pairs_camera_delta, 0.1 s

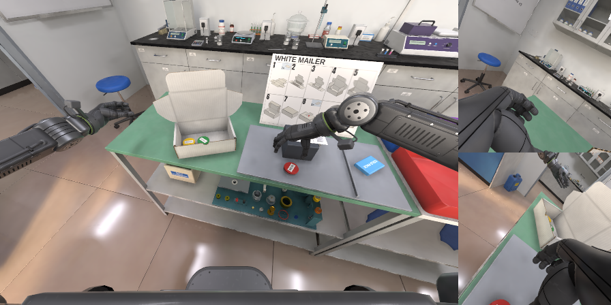R 194 0 491, 0 66 75, -93 -27 24, 71, tips 12 -2 105, 18 81 105, 3 81 105, -11 81 102, -23 78 90. L -363 -154 546, 75 -24 61, 62 57 -53, 53, tips 13 -6 104, 18 -72 105, 3 -72 105, -10 -72 102, -23 -74 92. Base. Head 0 48. Camera 1272, 0 -67 -75

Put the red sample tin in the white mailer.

R: position x=+28 y=+25 z=+24 rotation rx=-0.3 ry=-3.9 rz=-4.8 grip=-1 thumb thumb_x=+0 thumb_y=+0 thumb_z=+0 index index_x=+0 index_y=-1 index_z=+0 middle middle_x=+0 middle_y=+0 middle_z=+0 ring ring_x=+0 ring_y=+0 ring_z=+0 little little_x=-1 little_y=+3 little_z=-2 | L: position x=+0 y=+0 z=+0 grip=-1 thumb thumb_x=+0 thumb_y=+0 thumb_z=+0 middle middle_x=+0 middle_y=+0 middle_z=+0 ring ring_x=+0 ring_y=+0 ring_z=+0 little little_x=+0 little_y=+0 little_z=+0 | base forward=+0 left=+0 turn_left=+0.0 | head pan=-0.1 tilt=+0.0
